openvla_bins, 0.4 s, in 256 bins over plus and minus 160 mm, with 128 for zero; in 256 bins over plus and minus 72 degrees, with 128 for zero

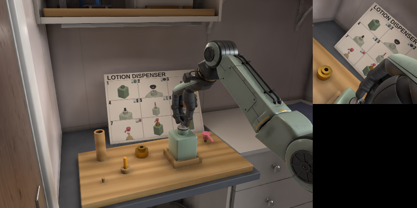R 92 52 811, -1 95 32, -48 -28 83, 11, tips 20 40 150, 31 71 151, 8 69 149, -13 49 73. Base. Camera 497, -1 -94 -34

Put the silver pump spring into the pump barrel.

107 119 116 128 127 127 53 128 127 127 128 129 127 128 130 128 128 127 132 128 128 128
